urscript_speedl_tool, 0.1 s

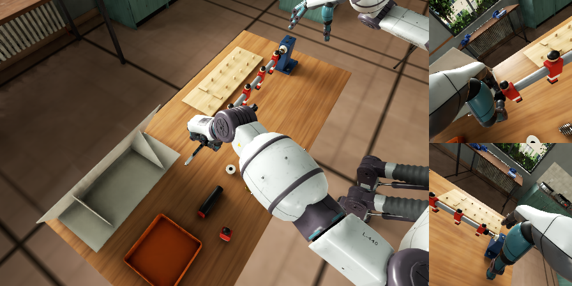R 371 556 870, 0 100 0, -82 0 57, 119, tips 21 -14 152, 30 130 154, 6 130 155. L -28 700 445, 0 100 0, 83 0 -56, 11, tips 24 -35 133, 26 -79 135, 9 -54 81. Camera 1619, 1 84 54, 100 -1 0

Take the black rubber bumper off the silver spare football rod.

speedl(in_tool([0.000, 0.000, 0.000, 0.00, 0.00, 0.00]), a=5) # right
rq_move(0) # right
set_thumb([0.000, 0.000, 0.000]) # right
set_index([0.000, 0.000, 0.000]) # right
set_middle([0.000, 0.000, 0.000]) # right
speedl(in_tool([-0.190, 0.004, -0.001, 0.00, 0.00, 0.00]), a=5) # left
rq_move(255) # left
set_thumb([0.000, 0.000, 0.000]) # left
set_index([0.000, 0.000, 0.000]) # left
set_middle([0.000, 0.000, 0.000]) # left
